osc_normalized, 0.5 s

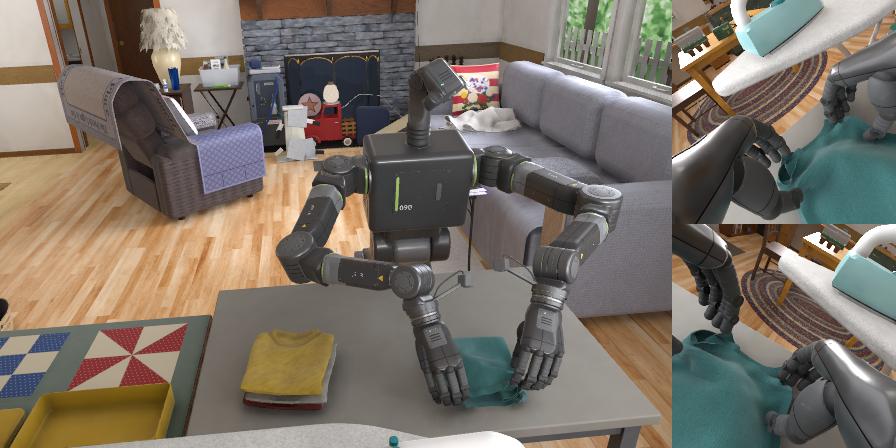R 663 -55 823, 2 22 -97, 100 6 4, 40, tips 15 19 124, 21 74 126, 4 74 125, -13 75 121, -28 77 109. L 665 64 850, -4 -25 -97, -95 31 -4, 41, tips 15 -19 125, 21 -75 125, 4 -74 125, -13 -74 122, -27 -77 109. Base. Camera 1422 -320 1547, -90 6 -42, 8 100 -4

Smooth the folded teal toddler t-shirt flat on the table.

[-0.027, 0.006, 0.000, 0.000, 0.000, 0.000, 0.16, 0.000, 0.000, 0.000, 0.000, 0.000, 0.000, 0.000, 0.000, 0.000, 0.000, 0.000, 0.000, 0.000, 0.000, 0.000, 0.025, -0.013, -0.143, 0.000, 0.000, 0.000, 0.16, 0.000, 0.000, 0.000, 0.000, 0.000, 0.000, 0.000, 0.000, 0.000, 0.000, 0.000, 0.000, 0.000, 0.000, 0.000, 0.000, 0.000, 0.000]
